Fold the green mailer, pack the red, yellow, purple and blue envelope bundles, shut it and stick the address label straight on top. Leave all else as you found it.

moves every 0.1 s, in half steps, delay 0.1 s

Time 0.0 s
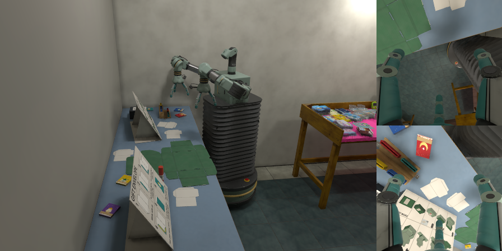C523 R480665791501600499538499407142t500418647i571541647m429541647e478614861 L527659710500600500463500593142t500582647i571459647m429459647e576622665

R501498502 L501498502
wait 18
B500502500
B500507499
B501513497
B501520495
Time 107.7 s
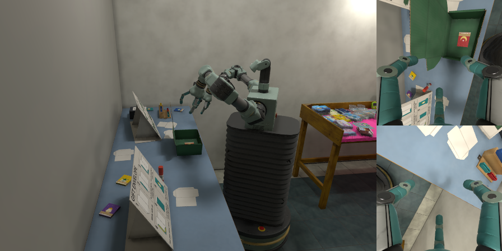C523 R527688770459590516489477597107t500438647i553531647m447531647e599624809 L502644654459590515573522565096t500556647i548472647m452472647e542594574

B509521434
B508519443
B507516453
B505512464
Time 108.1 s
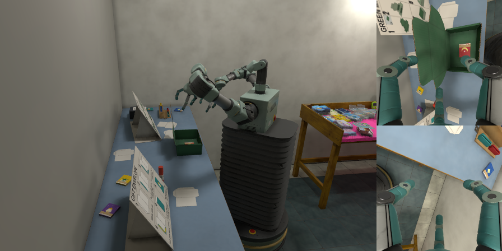C523 R540688779462590524506477597107t500438647i553531647m447531647e619624804 L494644670462590522583522551096t500556647i548472647m452472647e518594585

B503508476
B501504489
hold
hold
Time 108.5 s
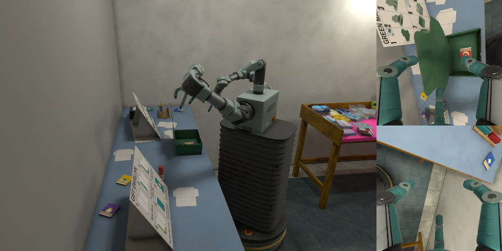C523 R544688782464590526512477597107t500438647i553531647m447531647e626624801 L492644675464590525586522546096t500556647i548472647m452472647e509594590

hold
hold
hold
hold
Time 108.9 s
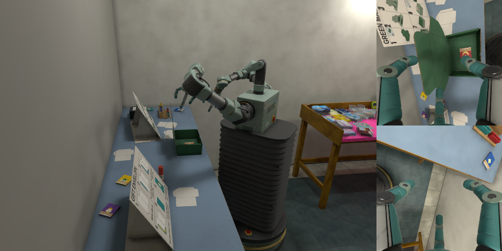C523 R544688782464590526512477597107t500438647i553531647m447531647e626624801 L492644675464590525586522546096t500556647i548472647m452472647e509594590

hold
L473488458498482501500
L442480415497464504500e503528455
L420472382496450505500e501542443
L416472375494446506500e496548450
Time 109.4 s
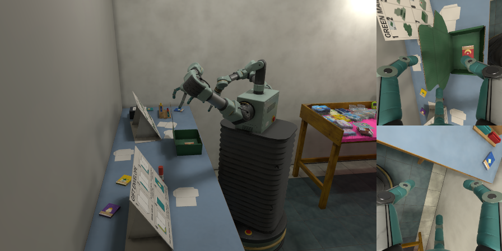C523 R544688782464590526512477597107t500438647i553531647m447531647e626624801 L488642670461590521582523553096t500556647i548472647m452472647e510595587

L418478379494444506500e496544459
L421488384494444506500e499540464
L423502387494444506500e496540468
L425516391493444508500e496538472
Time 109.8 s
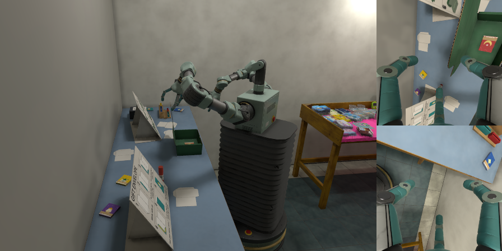C523 R544688782464590526512477597107t500438647i553531647m447531647e626624801 L473639649455589505561527575096t500556647i548472647m452472647e509604578

L425536395493444508500e493542474
L424554398494444510500e492546477
L422572403496446509500e491548480
L424582407497446511500
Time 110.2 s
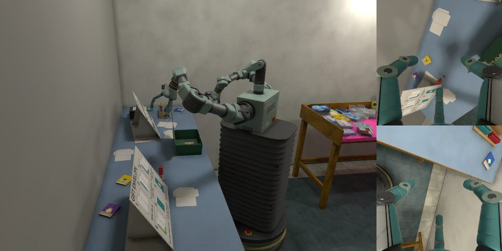C523 R544688782464590526512477597107t500438647i553531647m447531647e626624801 L460644630453587487533531589096t500556647i548472647m452472647e509611572

L426590410495446512500
L426594410496446514500
L426596410495446512500
L428598409497446511500
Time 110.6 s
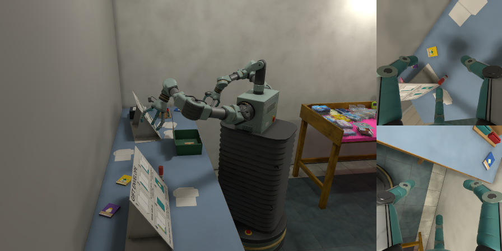C523 R544688782464590526512477597107t500438647i553531647m447531647e626624801 L446659614454584470501534594096t500556647i548472647m452472647e507619570

L429594411497446511500
L430594413498446513500
L428594414498448513500
L427596412498448513500
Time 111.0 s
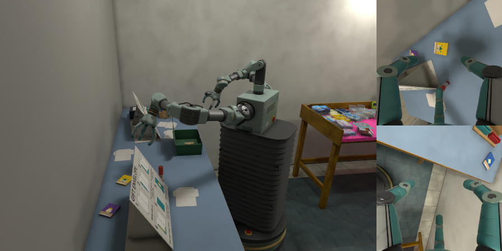C523 R544688782464590526512477597107t500438647i553531647m447531647e626624801 L434676598462581455469535588096t500556647i548472647m452472647e504627571

L424598411498448513500
L427592417497450511500
L450564441498464508500
L475532470
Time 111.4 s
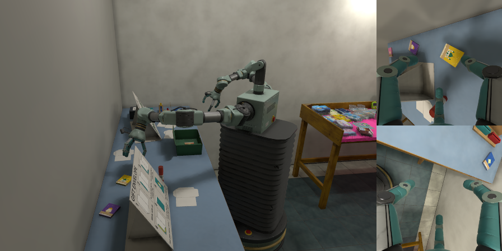C523 R544688782464590526512477597107t500438647i553531647m447531647e626624801 L421693582473578443441533573096t500556647i548472647m452472647e497634579

L494506494500496504500
hold
hold
L492532489
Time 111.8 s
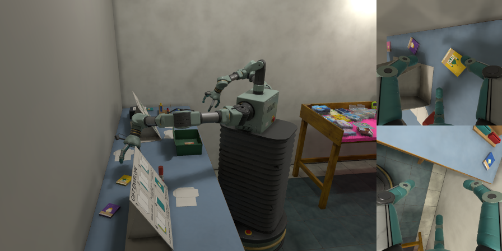C523 R544688782464590526512477597107t500438647i553531647m447531647e626624801 L417698578476577440434533568096t500556647i548472647m452472647e495637583

L482568476500498500500
L477592467
L478590469
L486578478
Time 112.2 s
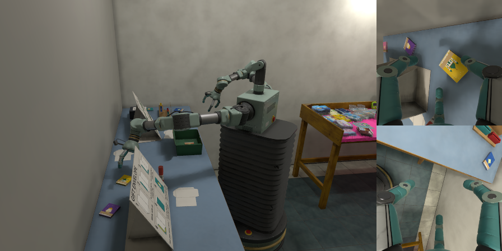C523 R544688782464590526512477597107t500438647i553531647m447531647e626624801 L415707575477577440434533567096t500556647i548472647m452472647e493642585

L493566488t500496500i496502500m503502500
L500540496t500495500m504502500
L501518497t500492500i496503500m504502500
L503508496t500496500i496503500m504503500
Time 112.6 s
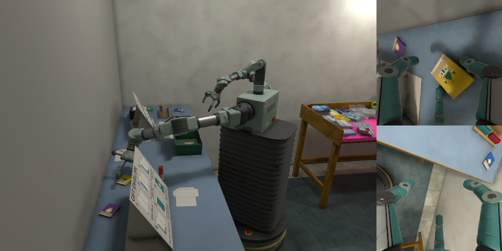C523 R544688782464590526512477597107t500438647i553531647m447531647e626624801 L412719572476576440433532567090t500552647i546473646m454472647e491650589

L502506495t500492500i492505499m507506500
L502504492t500496500i494503500m504505500
Lt500486498i483510497m516511497
L504502491t500477495i473516492m527517492
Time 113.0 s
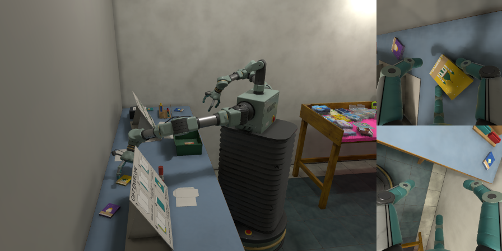C523 R544688782464590526512477597107t500438647i553531647m447531647e626624801 L412720572476577441434531568075t500545646i539478646m461476646e491650589

L502500492t500475494i473516490m529518490
Lt500476491i482510491m525522489
L503492496i494503496m519527490
L504468503t500479492i501499500m515530491
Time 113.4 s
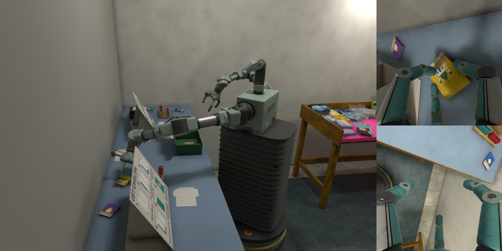C523 R544688782464590526512477597107t500438647i553531647m447531647e626624801 L412720571476577441434532568045t500540646i511494637m473471645e491650589

L508436510t500480494i504498503m513530492
L514402526t500481494i504498503m512530492
L524380539500504500500t500481494m512530492
L539374559499514498500m512529492
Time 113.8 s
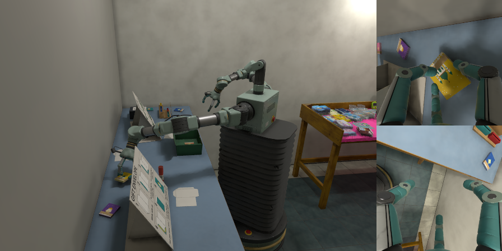C523 R544688782464590526512477597107t500438647i553531647m447531647e626624801 L412712572476577440434532568047t500540645i513493638m471472645e492646587

L553380572500526496500t500481495m512528492
L566388580499538494500
L576394586501546493500
L580396588500550491500
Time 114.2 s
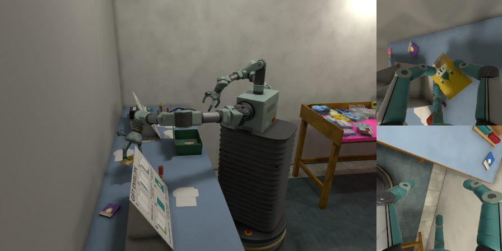C523 R544688782464590526512477597107t500438647i553531647m447531647e626624801 L419692584470577444444533576049t500541645i514492639m468475646e497634579

L581398590500552491500
L579398591498554492500
L581398590500554491500
L583398589500554491500
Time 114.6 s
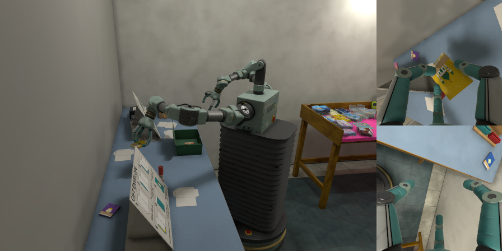C523 R544688782464590526512477597107t500438647i553531647m447531647e626624801 L432675600458579455471535589050t500542645i514492639m467476646e503627571

L585398588500554491500
L586400590500554491500i501499500m514526492
R503496501 L584400591500554491500
R504488498 L583406589500554491500
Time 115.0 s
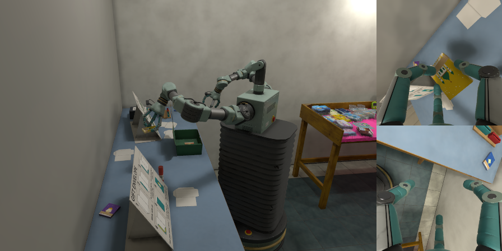C523 R544688782464590526512477597107t500438647i553531647m447531647e626624801 L446658615449581470502536593050t500542645i514492639m467476646e507620569

R504478498t500502500m501499500 L582414587500554491500
R506460494501500502500t500501500i499499500m501500500 L580426588500552491500i499501499m517526491e509444525
R509444491i501500500 L579440591501550490500
R512424484502500504500t500504500i495497500m505497500 L579456596501550490500
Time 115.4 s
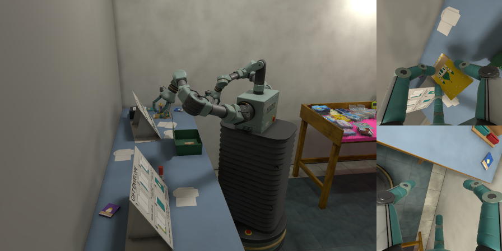C523 R544685782464589526512477597106t500439647i553531647m447530647e626623801 L459644631446583487533535588051t500542645i515492639m465477646e509611572

R513408482t500503500i498499500m502498500 L580472597503548489500
R514388479502500504500t500503500i496498500m504497500 L580490597503548489500t500479494m518526491
R514372476502500504500t500507500i491495500m510494500 L579504598505546488500
R514360476505500504500t500499500i499499500m502499500 L580516600506546490500
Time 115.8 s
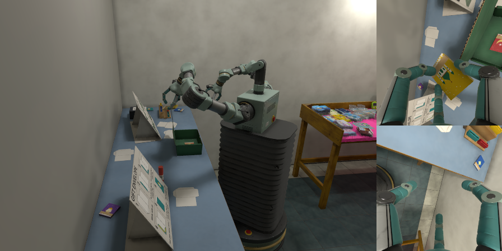C523 R546671779462589527513476596099t500442647i550529647m450528647e629615799 L473638648449586503558532575050t500542645i514492638m465477646e508605578

R514354476t500504500i494496500m507496500 L582522601506546490500
R517352473504500503500t500499500i502501500m497502500 L581526602505546488500
R517356473502500504500m497502500 L574526598505544488500
R514398479502500504500 L552518570504530491500
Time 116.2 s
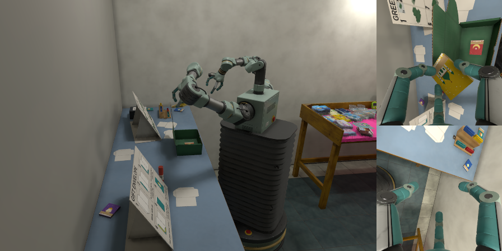C523 R548647775460587529513475596088t500446647i545526647m457525647e632603793 L487642666457589517578527557050t500542645i514492638m465477646e504603586

R508446489 L527508538
R504484495 L508502511504506498500
hold
L502498499
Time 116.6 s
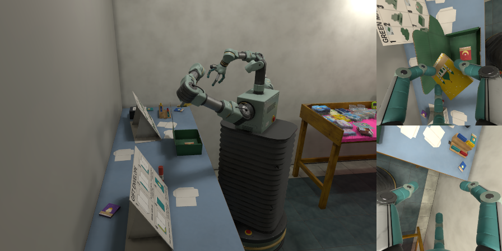C523 R550634773459586529513474596094t500445647i547527647m453527647e634597790 L493644675463590524586523546050t500542645i514492638m465477646e501603592

hold
hold
R502498499
L500498500
hold
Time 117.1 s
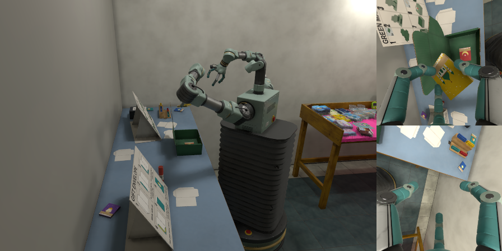C523 R550634772459586529513474596094t500445647i547527647m453527647e634597790 L493644675463590525586522546050t500542645i514492638m465477646e501604592

R501498497
hold
Lm517527490
hold
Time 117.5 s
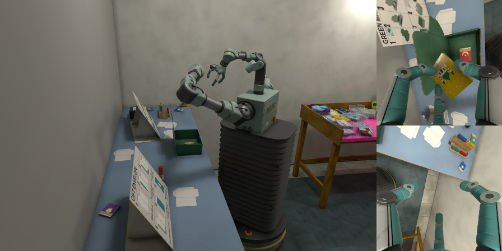C523 R549634772459586529513474596094t500445647i547527647m453527647e633596790 L493644675463590525586522546050t500542645i514492638m465477646e501604592

L504522503500488500500
L508566511500464500500
L515610519500444500500
L519632526500432500500
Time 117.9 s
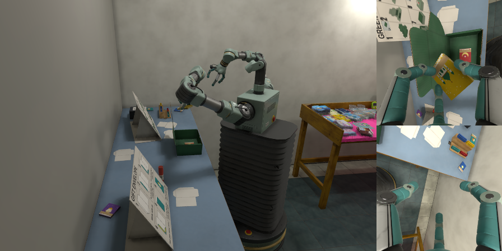C523 R550634772459586529513474596094t500445647i547527647m453527647e633596790 L493651676461590520580522556051t500542645i514492638m464478646e500604594

L521636523500430500500
L524636514500428500500
L524636503500432500500
L519636494500442500500
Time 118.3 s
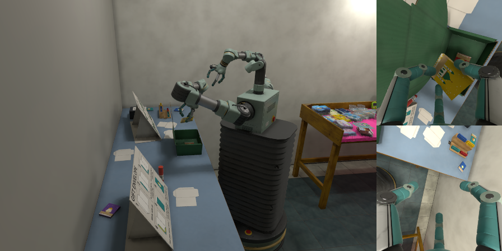C523 R549634772459586529513474596094t500445647i547527647m453527647e633596790 L496675679456590502551523583051t500542645i514492638m463478646e493609612

L513632491503458501500
L505630493503476501500
L502622495
L500612496500496500500
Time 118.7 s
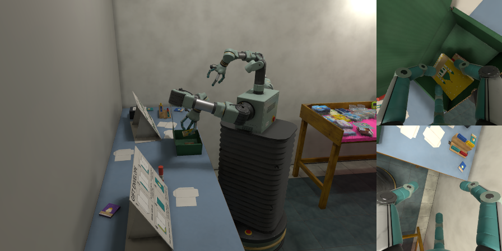C523 R550634772459586529513474596094t500445647i547527647m453527647e633596790 L498698678457590492530522593051t500542645i514492638m463478646e487622625

R502498499 L498596496
L499578498
L497552499t500490498m512511497
L499526498t500501500m501500500
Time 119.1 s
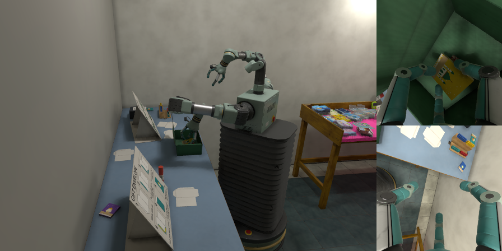C523 R550634772459586529513474596094t500445647i547527647m453527647e634597790 L497714678457590492528523593051t500542645i514492638m463478646e485634629

Lt500502502i501499500m499500501
L502500499t500502502i503498500m496500501
Lt500503501i504498500m496500500
L502498499t500507500i509495498m493497500
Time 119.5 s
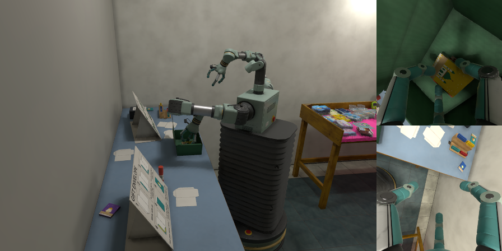C523 R550634772459586529513474596094t500445647i547527647m453527647e634597790 L497717678457590492529522593056t500545647i515491638m461476647e485637630

Lt500515500i520488503m486493500
Lt500511500i523486509m486493500
Lt500504500i520488508m485493499
Lt500497500i513492505m492497499
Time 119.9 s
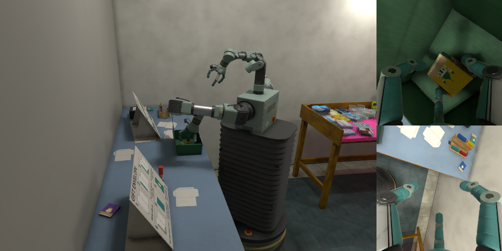C523 R550634773459586529513474596094t500445647i547527647m453527647e634597790 L497717678457590492529522593090t500558647i536479644m449470647e485637630

L502476499t500495500m501501500
L503436501m506504500
L504394503500502500500i501500500m508504500
L504368500500504500500m507504500
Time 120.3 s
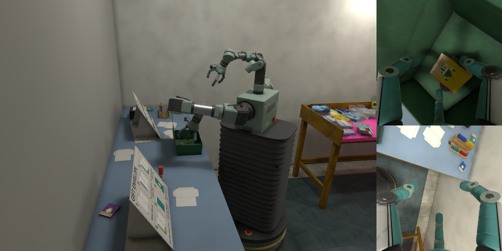C523 R549634772459586529513474596094t500445647i547527647m453527647e633597790 L497711678457590492529522593094t500553647i545474647m449471646e485635629

L503358501500514500500t500499500m505503500
L495354507500528500500
L490354510500544500500
L487352505500556500500
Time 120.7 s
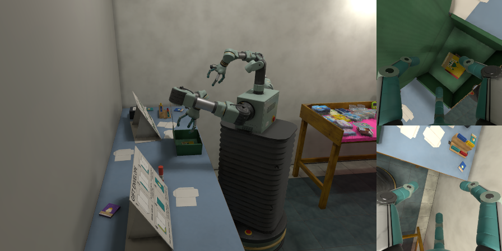C523 R550634772459586529513474596094t500445647i547527647m453527647e633597790 L497687679456590497538522590089t500552647i545474647m454474646e488619623

L486352492500564500500
L484352479500568500500
L484352470500568500500
L483354468500568500500
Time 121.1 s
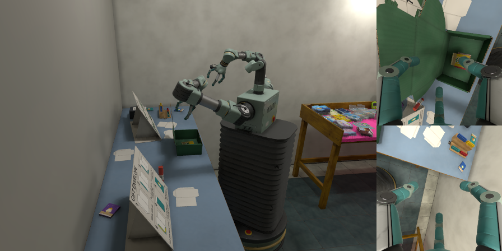C523 R550634772459586529513474596094t500445647i547527647m453527647e633597790 L494662678458590513569522569088t500552647i545474647m455474646e495607606

L487380475500556500500
L492426486498534501500
hold
L500492500499504503500
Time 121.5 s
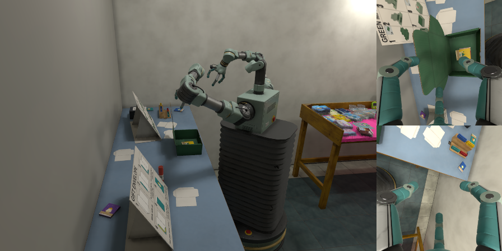C523 R550634772459586529513474596094t500445647i547527647m453527647e633597790 L493644675464590525586522546088t500552647i545474647m455474646e502603592

hold
hold
B500500502
B500501507
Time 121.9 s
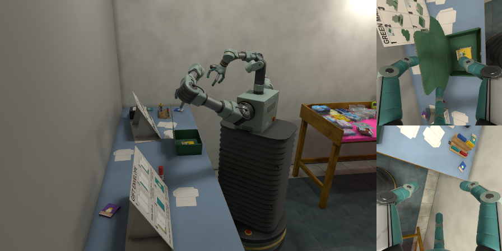C523 R549634772459586529513474596094t500445647i547527647m453527647e633597790 L492644675463590525586523546088t500552647i545474647m455474646e502603592

B499502515
B498503524
B498504533
B497505541
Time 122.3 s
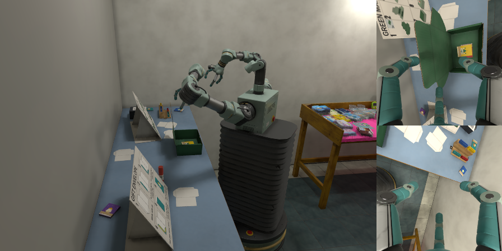C523 R544634768457586527508474596094t500445647i547527647m453527647e628597790 L492644668462590523584523550088t500552647i545474647m455474646e505603586

B497506548
B496506555
B496507561
B495508567
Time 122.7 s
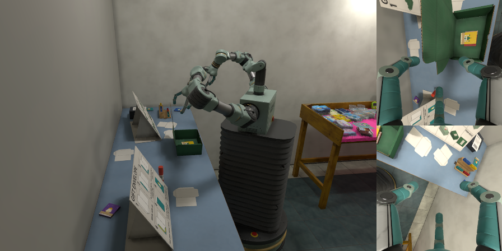C523 R529634754454586521494474596094t500445647i547527647m453527647e611597788 L492644647459590517575523562088t500552647i545474647m455474646e516603570

B495509573
B494509577
B494509581
B494509583
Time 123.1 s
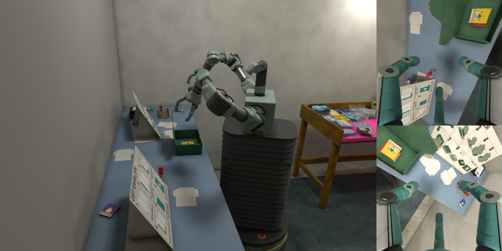C523 R512634729451586510474474593094t500445647i547527647m453527647e585597780 L498644617456590508561523576088t500552647i545474647m455474646e537603547

B494510585
B494510586
B494510587
B494510586
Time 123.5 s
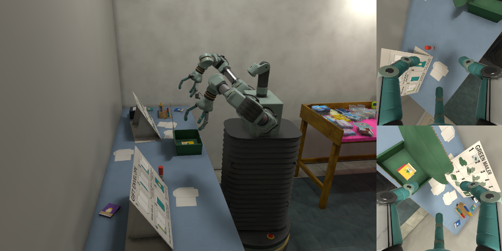C523 R499634697450586498452474584094t500445647i547527647m453527647e558597765 L513644585456590497540523589088t500552647i545474647m455474646e568603527

B494510585
B494509582
B494509579
B495509575
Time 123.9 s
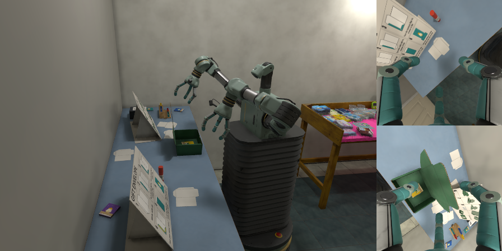C523 R494634663452586486433474570094t500445647i547527647m453527647e534597743 L535644558458590487517523596088t500552647i545474647m455474646e602603515

B495508570
B495507564
B496507558
B497506552
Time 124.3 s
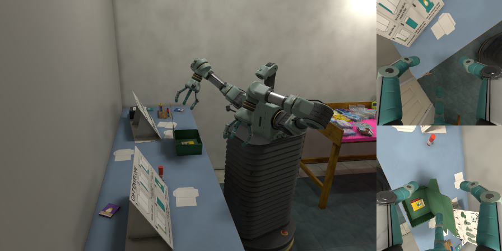C523 R496634635455586477421474555094t500445647i547527647m453527647e520597721 L557644540461590478498523597088t500552647i545474647m455474646e633603512

B497505545
B497504537
B498503529
B499502520
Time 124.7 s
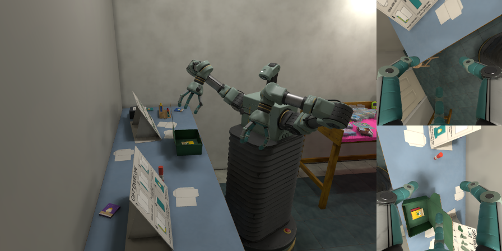C523 R500634619459586471414474545094t500445647i547527647m453527647e512597705 L573644532464590474486523596088t500552647i545474647m455474646e653603513

B499502512
B500501506
B503500510
B507499521
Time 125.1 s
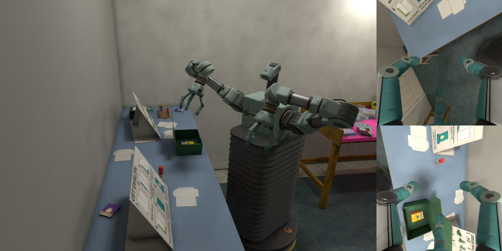C523 R502634614460586470413474542094t500445647i547527647m453527647e511597700 L577644530465590472483523596088t500552647i545474647m455474646e659603514

B511499535
B514499546
B517499557
B520500566
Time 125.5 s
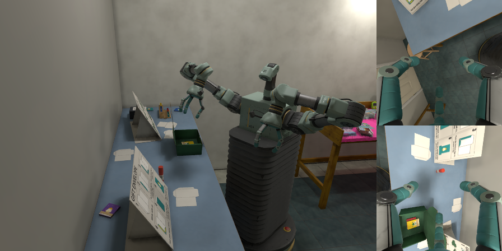C523 R501634598463586465409474532094t500445647i547527647m453527647e503597687 L585644523469590469472523593088t500552647i545474647m455474646e667603515

B522500573
B524500578
B524499580
B524499580
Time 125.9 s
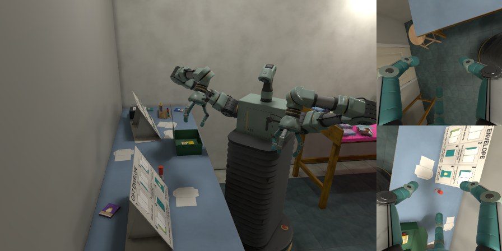C523 R507634567471586458404474512094t500445647i547527647m453527647e489597655 L605644511476590463453523585088t500552647i545474647m455474646e685603521

B523500577
B522500572
B519499565
B517499556
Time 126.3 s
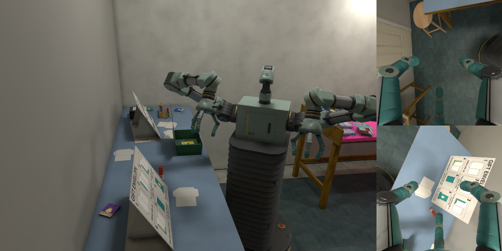C523 R518634537481586453404474491094t500445647i547527647m453527647e482597619 L626644504484590459436523573088t500552647i545474647m455474646e704603531

B514500545
B510500533
B506500520
hold
